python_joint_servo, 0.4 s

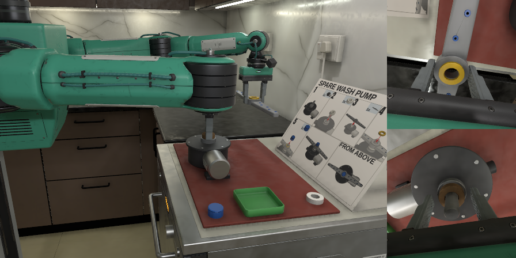R joints 90 18 -92 94 -91 88 -89, 573 -1 109, 0 0 -100, 26 97 0, 62. L joints 93 13 -85 49 -92 96 -56, 779 118 183, 0 0 -100, -100 4 0, 53. Torso joints 626. Base. Camera 298 -899 425, 23 92 -31, 97 -24 1
right.servo_j([1.566, 0.315, -1.605, 1.638, -1.582, 1.533, -1.558])
right.gripper.move(0.062)
left.servo_j([1.616, 0.224, -1.478, 0.858, -1.608, 1.674, -0.982])
left.gripper.move(0.053)
torso.move(0.626)
base.move(0.000, 0.000, 0.000)

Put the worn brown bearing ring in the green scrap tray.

right.servo_j([1.563, 0.315, -1.606, 1.637, -1.584, 1.531, -1.558])
right.gripper.move(0.022)
left.gripper.move(0.043)
